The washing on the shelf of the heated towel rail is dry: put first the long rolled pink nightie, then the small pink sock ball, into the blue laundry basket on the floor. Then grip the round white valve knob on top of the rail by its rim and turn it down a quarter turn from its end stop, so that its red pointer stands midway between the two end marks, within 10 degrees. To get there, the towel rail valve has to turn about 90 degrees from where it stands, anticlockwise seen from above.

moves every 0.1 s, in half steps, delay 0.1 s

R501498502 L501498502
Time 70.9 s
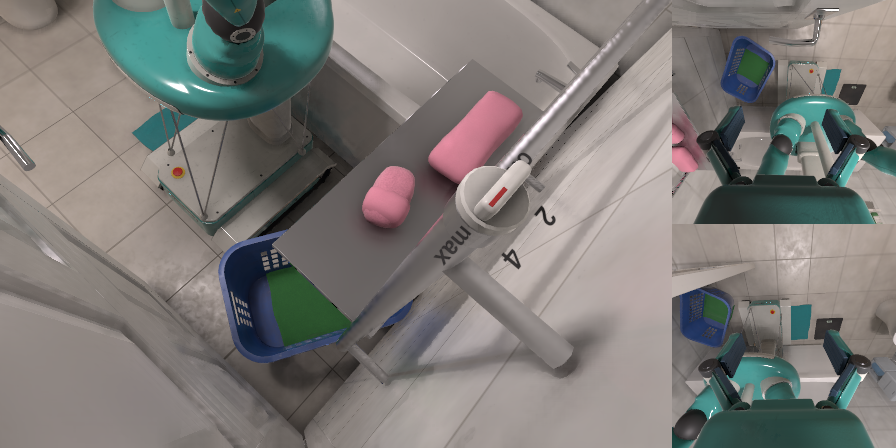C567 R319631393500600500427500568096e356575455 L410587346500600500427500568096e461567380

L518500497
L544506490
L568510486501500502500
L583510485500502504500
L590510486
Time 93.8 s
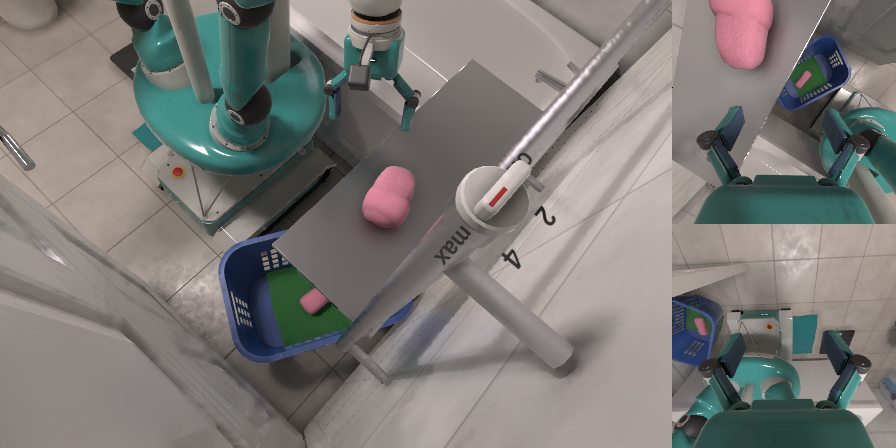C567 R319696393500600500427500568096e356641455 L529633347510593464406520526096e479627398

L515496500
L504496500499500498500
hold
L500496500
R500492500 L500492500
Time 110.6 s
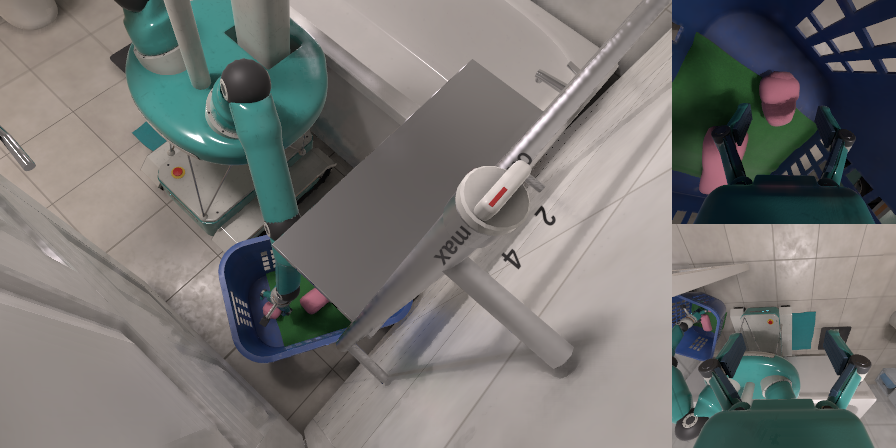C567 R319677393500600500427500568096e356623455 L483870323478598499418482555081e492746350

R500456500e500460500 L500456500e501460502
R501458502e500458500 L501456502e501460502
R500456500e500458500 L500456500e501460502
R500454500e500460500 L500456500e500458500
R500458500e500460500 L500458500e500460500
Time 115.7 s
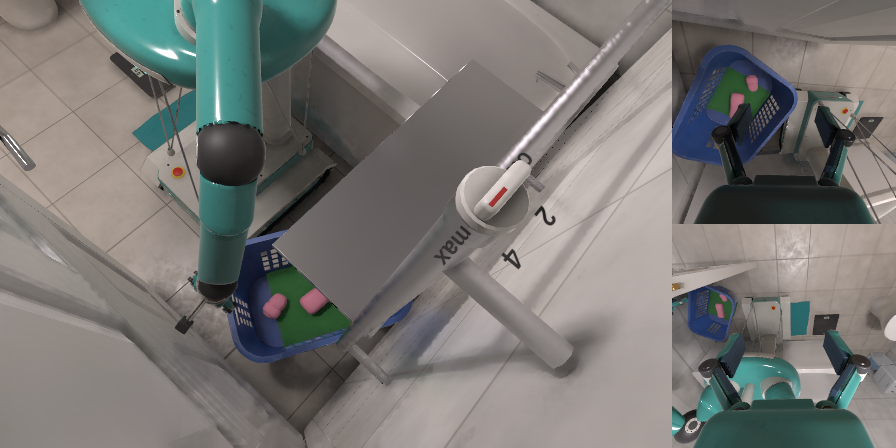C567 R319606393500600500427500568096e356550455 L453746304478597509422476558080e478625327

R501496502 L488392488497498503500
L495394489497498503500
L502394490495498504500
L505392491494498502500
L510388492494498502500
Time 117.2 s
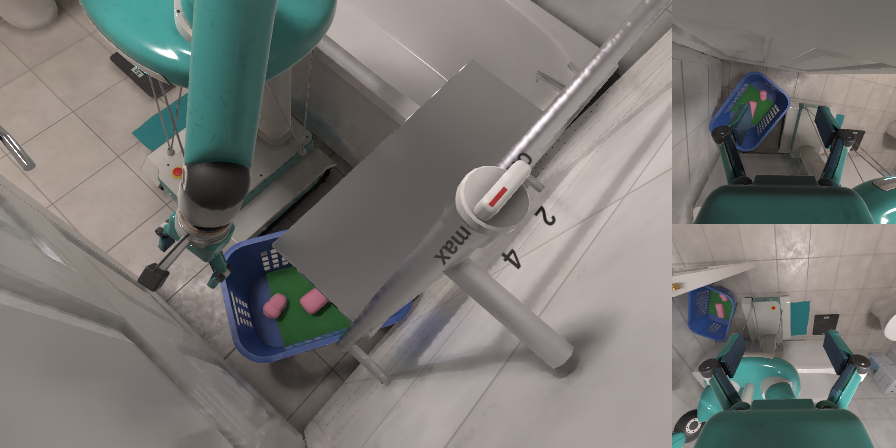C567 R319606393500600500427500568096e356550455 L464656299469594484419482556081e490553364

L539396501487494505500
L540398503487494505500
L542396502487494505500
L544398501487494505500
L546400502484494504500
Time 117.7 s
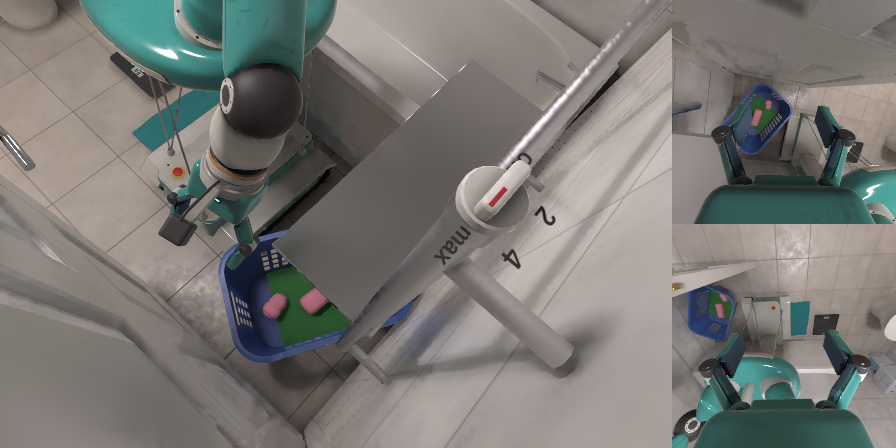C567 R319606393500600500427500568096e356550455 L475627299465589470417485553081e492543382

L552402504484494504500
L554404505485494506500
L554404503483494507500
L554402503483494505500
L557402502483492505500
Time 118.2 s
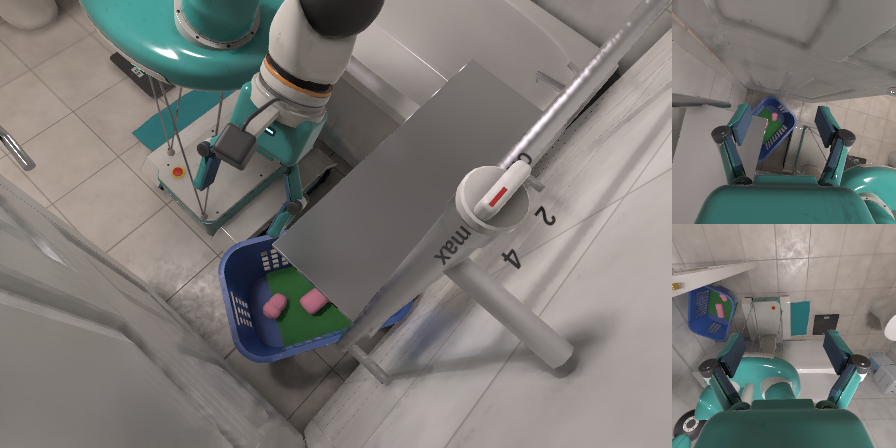C567 R319606393500600500427500568096e356550455 L488604300462582456415487550081e491540393

L559402497483492505500
L560404492483492505500
L559406490483492505500
L554408488480492504500
L553408486478492505500
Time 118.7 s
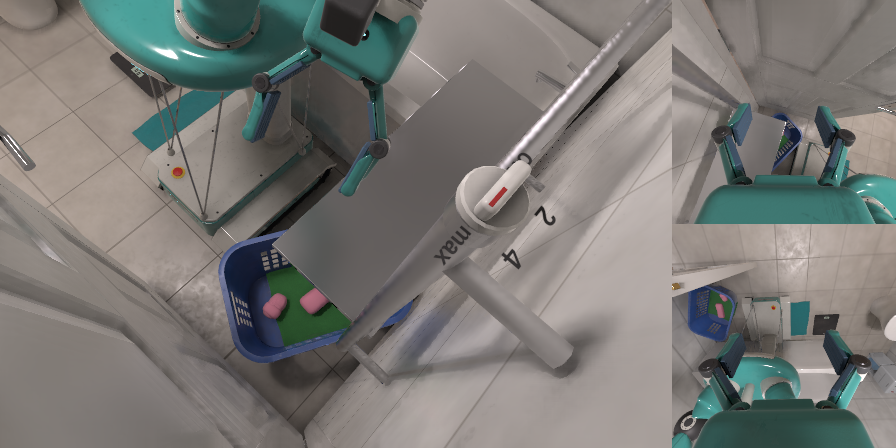C567 R319606393500600500427500568096e356550455 L505574298462570439411492545080e489539395

L558406484476492506500
L564408482476494506500
L563412475474494506500
L558416469473494509500
L550422464475494508500
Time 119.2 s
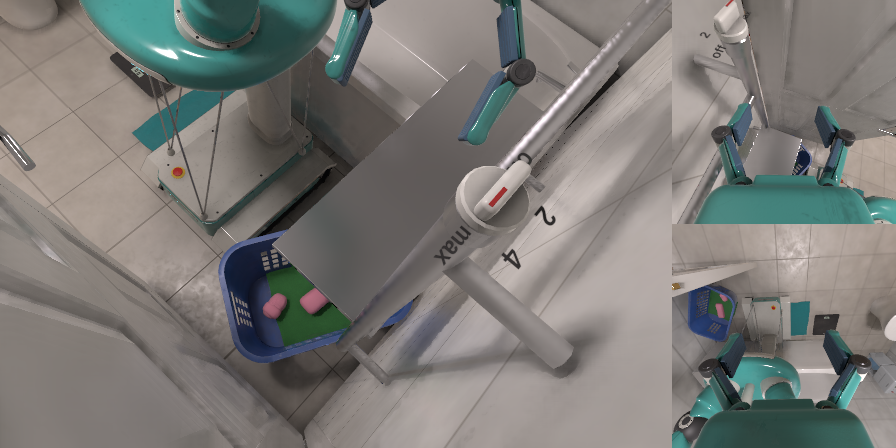C567 R319606393500600500427500568096e356550455 L521550293463552423409497541080e497543386

L542432461476494506500
L533446464478496505500
L525458472481498506500
L515474483
L508490492494498502500
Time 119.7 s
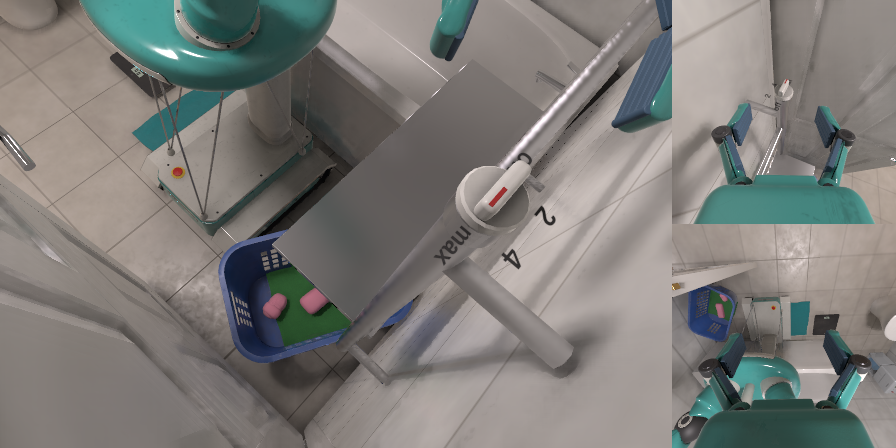C567 R319606393500600500427500568096e356550455 L530535286463536414408500539081e506551378

hold
hold
L490506482
L482516462
L477518451502502499500
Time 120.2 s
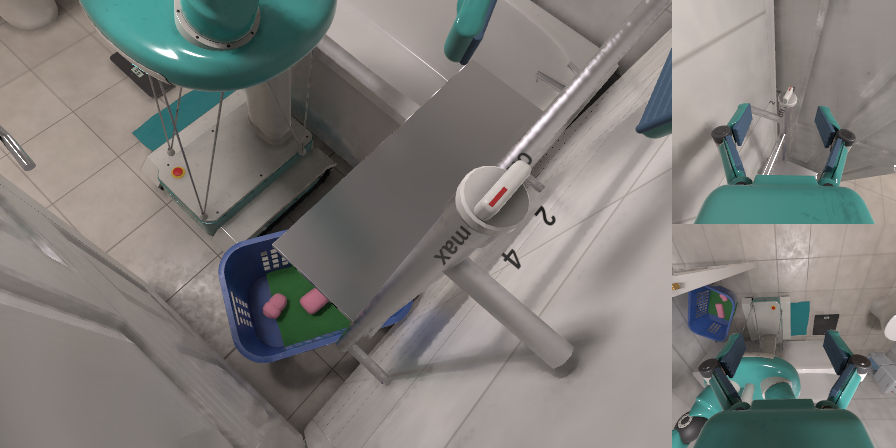C567 R319606394500600500427500568096e356550455 L530535283464534413408500538080e506551377

L479514450
L486510461
L490508472
L496502486
hold
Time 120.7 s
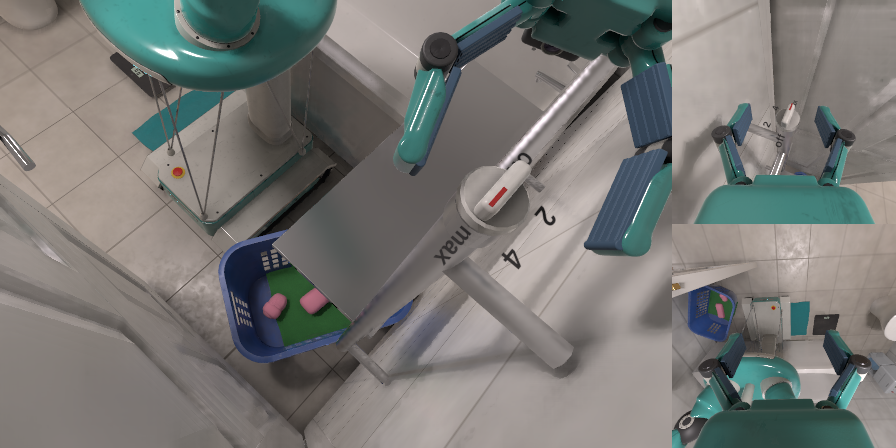C567 R319606393500600500427500568096e356550455 L524540271463535414408500539081e507556369

hold
L501496502500500500460
L499498503500500500460
L499498503500500500460
L501498502500500500460
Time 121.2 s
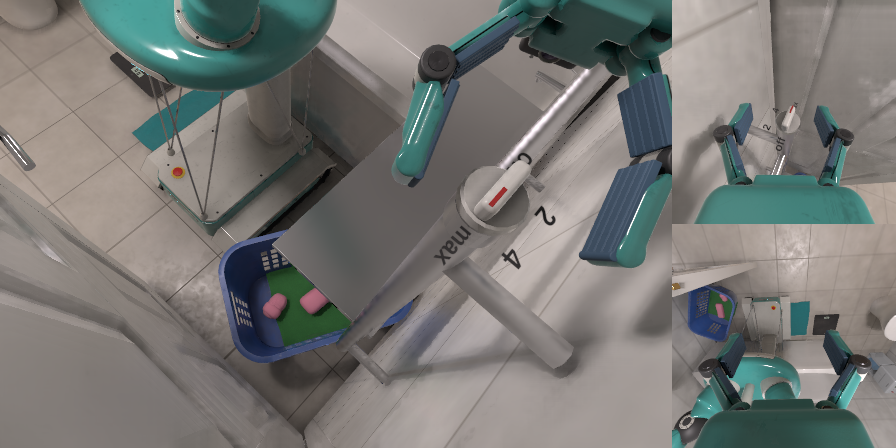C567 R319606393500600500427500568096e356550455 L524540271463535414408500539075e506556369

L501498502500500500460
L500496500500500500460
L500496500500500500460
hold
hold
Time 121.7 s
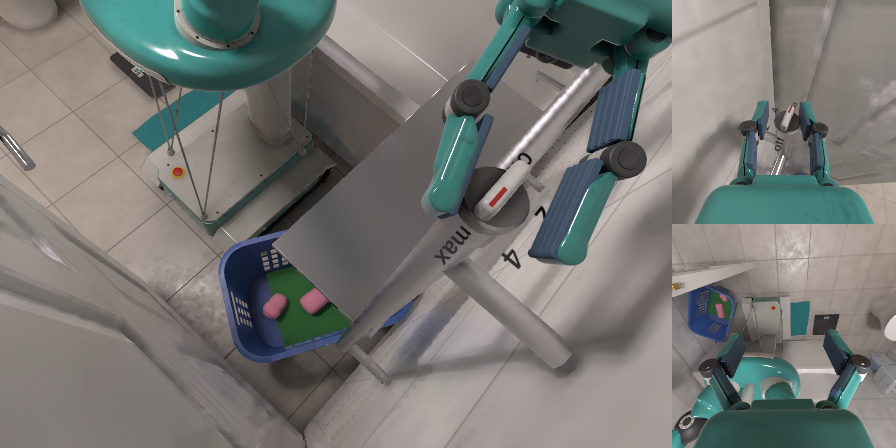C567 R319606394500600500427500568096e356550455 L524540271463535414408500540037e506556370

L510498498498498501500
hold
hold
L510498498500498500500
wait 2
L510498498500490500500
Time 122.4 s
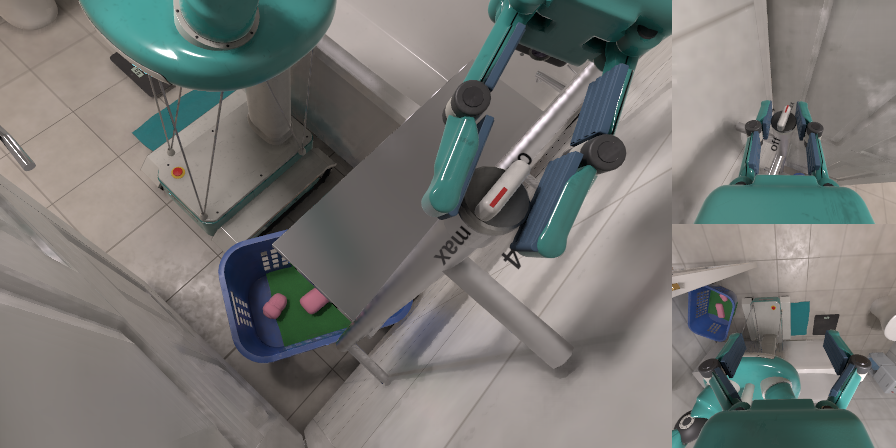C567 R319606394500600500427500568096e356550455 L523540272463534414408500540031e506555370

L510500498500480500500
L510500498500472500500
L510500498500468500500
L510502498500464500500
L510502498500464500500
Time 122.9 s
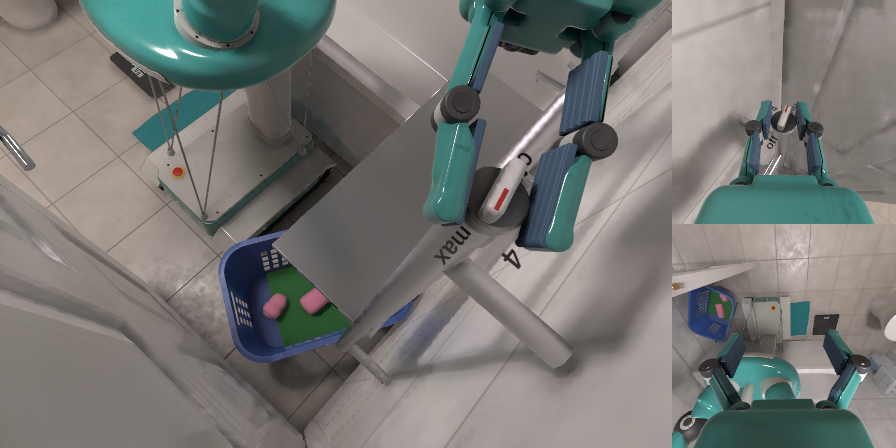C567 R319606394500600500427500568096e356550455 L523540271483534408402500518031e496544382

L511502500502464499500
L511502500502466499500
L509502501500470500500
L509504501500474500500
L509504501500478500500
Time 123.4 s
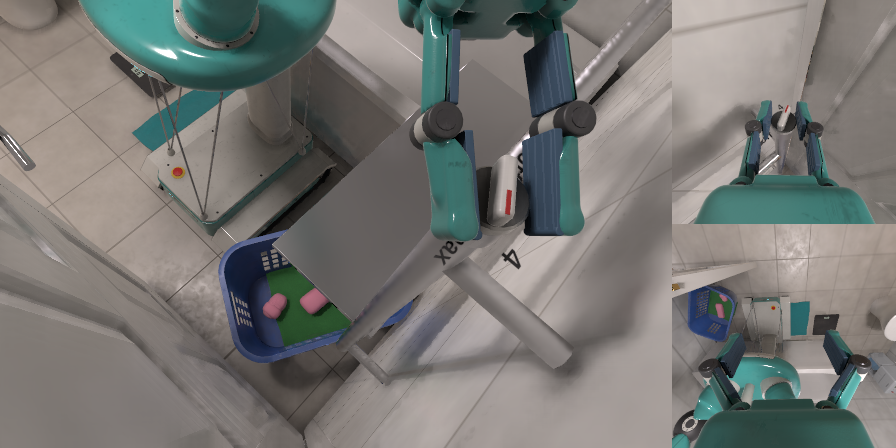C567 R319606393500600500427500568096e356550455 L524540271513534407401499486031e492541390

L507504501500480500500
L506504500502478499500
L506504500502478499500
L506504500502478499500
L506504500503476501500
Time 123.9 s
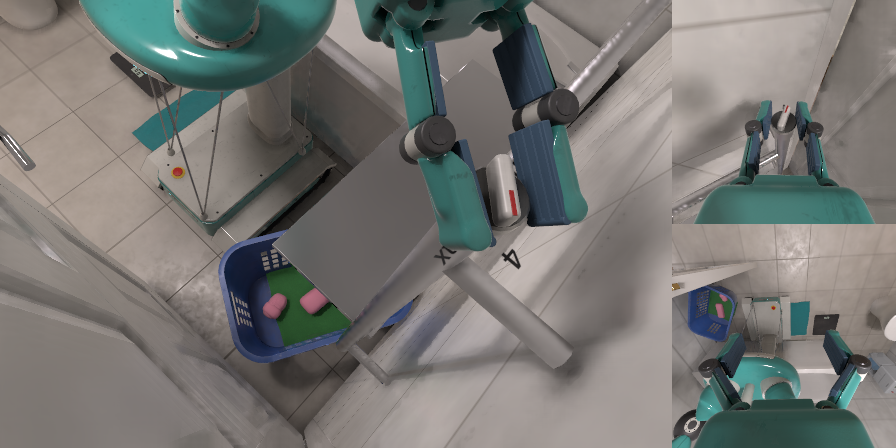C567 R319606394500600500427500568096e356550455 L524540272532534411406499466031e491540390

L506504498503472501500
L506504498502468499500
L506504498500466500500
L506504498500464500500
L506504498500462500500
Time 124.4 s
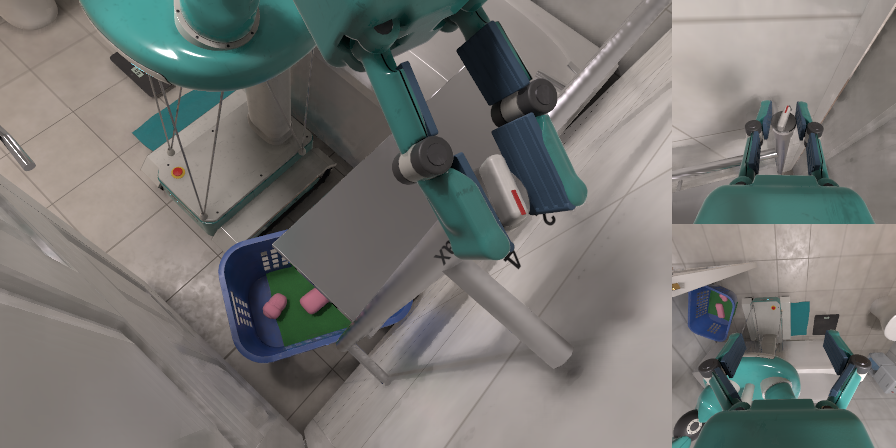C567 R319606394500600500427500568096e356550455 L524540272553534423418499443031e490542385

L506504498500464500500
L506504498501464502500
L506502498501464502500
L506502498500464500500
L506504498500468500500
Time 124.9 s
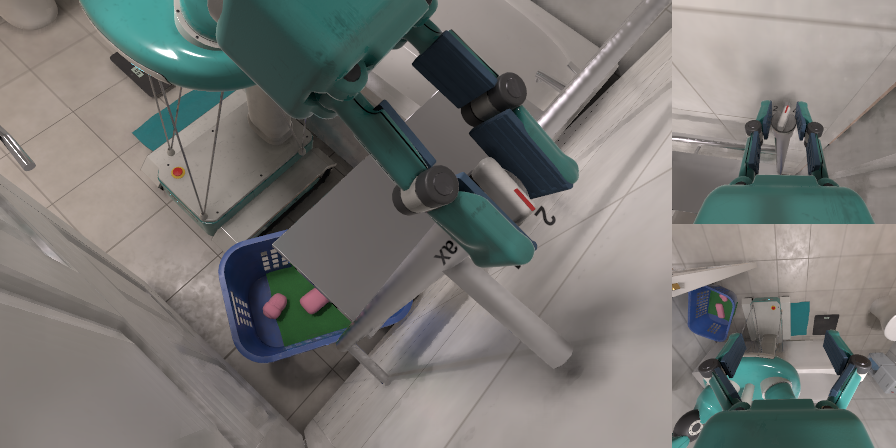C567 R319606394500600500427500568096e356550455 L524540272577534446443499418031e484548369

L504504498500474500500
L504504498500482500500
hold
hold
hold
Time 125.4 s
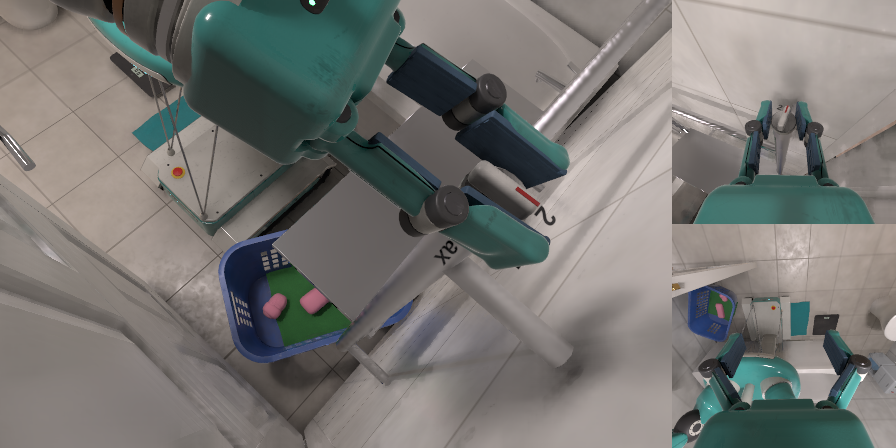C567 R319606393500600500427500568096e356550455 L524540272586534463461499408031e477556355

L504504498500498500539
hold
hold
L501496502500500500500
hold
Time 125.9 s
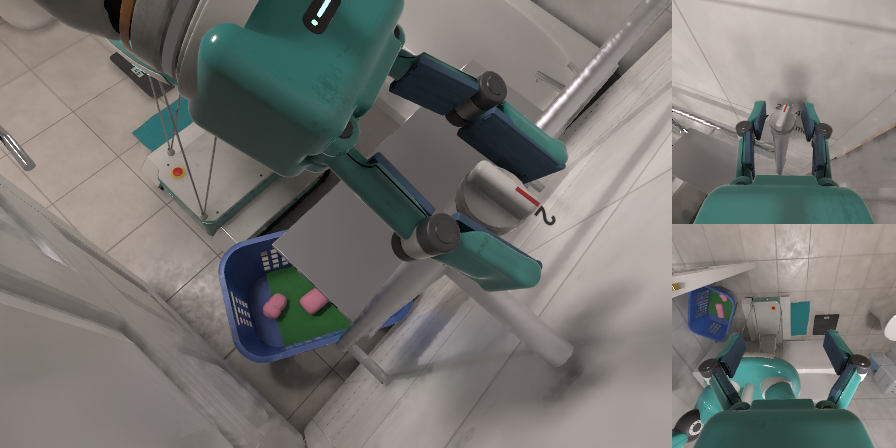C567 R319606393500600500427500568096e356550455 L525541272587534463461499408053e477557355

hold
L493492503
L478484509
L462476518
L454474524
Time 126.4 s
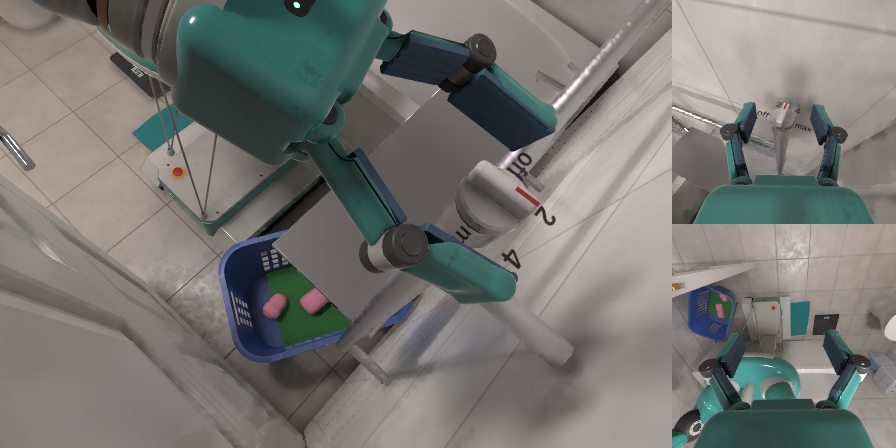C567 R319606393500600500427500568096e356550455 L521539273586534463461500408070e475556356

L454474524
L455476523
L462474518500502500500
L473470514499502498500
L484476509497502497500
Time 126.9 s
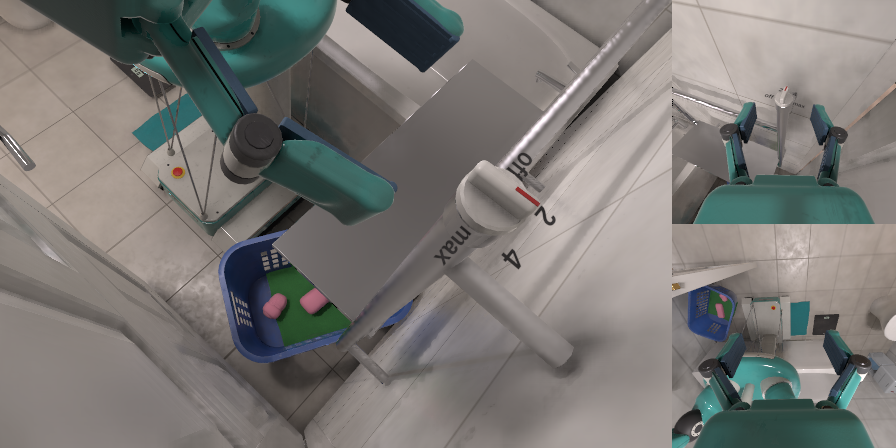C567 R319606393500600500427500568096e356550455 L510533278586534462460499408070e471553358

hold
hold
hold
hold
L500496500
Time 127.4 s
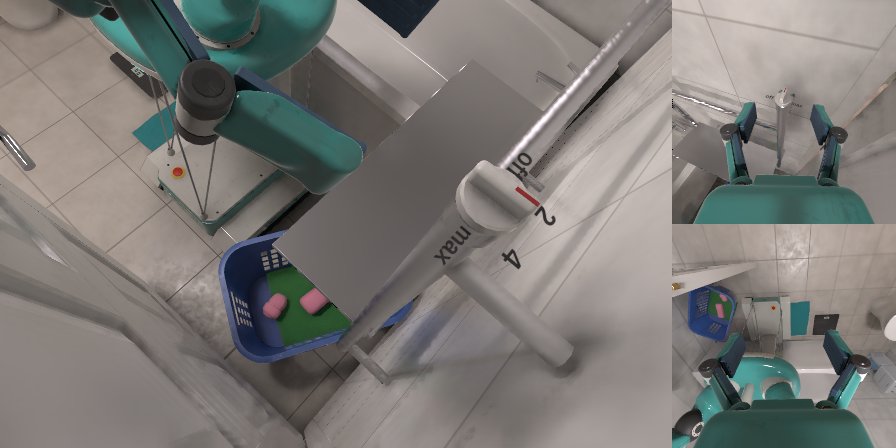C567 R319606393500600500427500568096e356550455 L508530279586532461459499409070e470553359

hold
hold
hold
hold
hold
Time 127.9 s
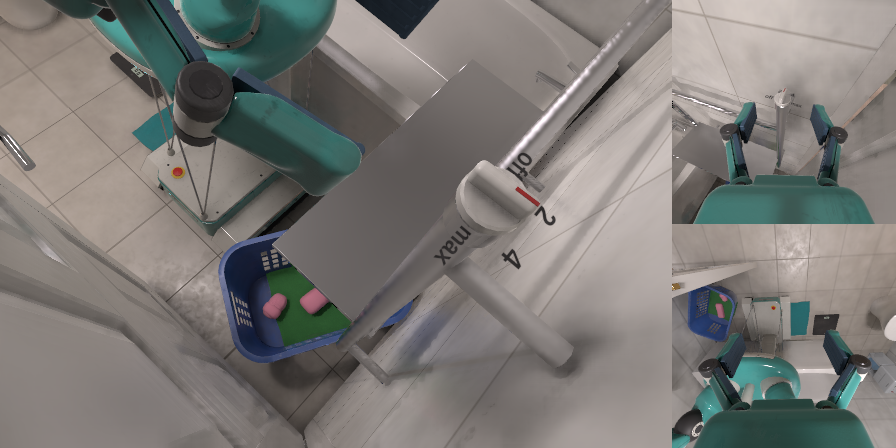C567 R319606393500600500427500568096e356550455 L508530279586532461459499409070e470553359

hold
hold
hold
hold
hold
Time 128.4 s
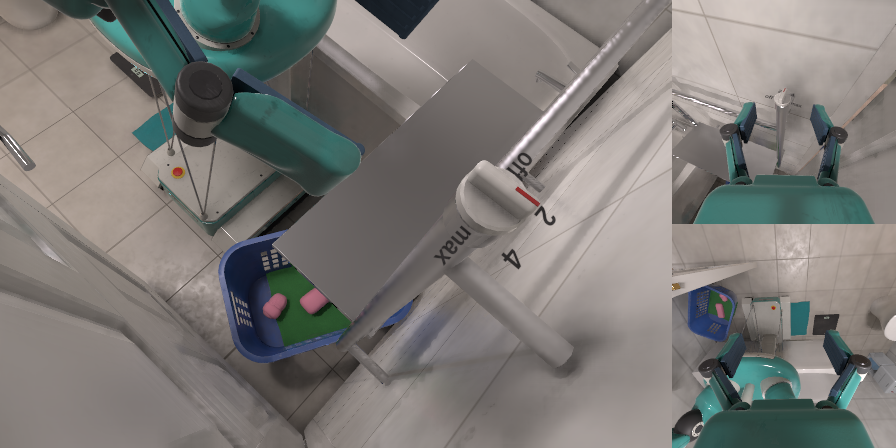C567 R319606393500600500427500568096e356550455 L508530279586532461459499409070e470553359

done
